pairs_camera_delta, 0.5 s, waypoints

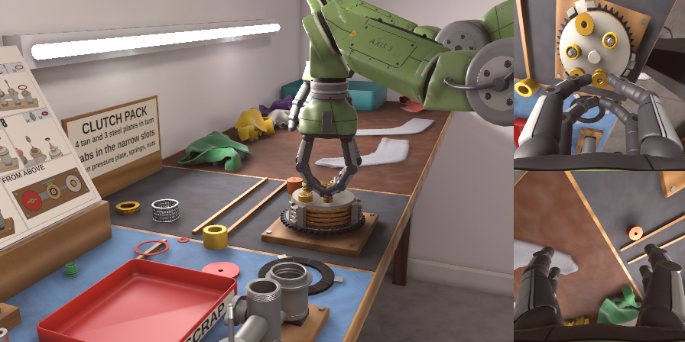R 149 -109 1193, 1 96 29, -81 18 -56, 126, tips 18 -74 147, 18 74 146, -18 74 146, -18 -74 147. L 117 27 892, 2 95 30, 98 4 -18, 18, tips 19 17 146, 18 -17 146, -18 -6 142, -18 6 142. Base. Camera 391, -1 -96 -29

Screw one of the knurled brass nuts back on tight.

R: position x=-1 y=+0 z=+0 rotation rx=+0.2 ry=-0.5 rz=-0.1 thumb thumb_x=+0 thumb_y=+0 thumb_z=+0 index index_x=+0 index_y=+0 index_z=+0 middle middle_x=+0 middle_y=-1 middle_z=+1 ring ring_x=+0 ring_y=+0 ring_z=+0 | L: position x=-13 y=-4 z=+12 rotation rx=+0.7 ry=+60.8 rz=+18.9 grip=-17 thumb thumb_x=-1 thumb_y=-19 thumb_z=-9 index index_x=+1 index_y=+27 index_z=-13 middle middle_x=+0 middle_y=+15 middle_z=-8 ring ring_x=+0 ring_y=-15 ring_z=-8 | base forward=+0 left=+0 turn_left=+0.0
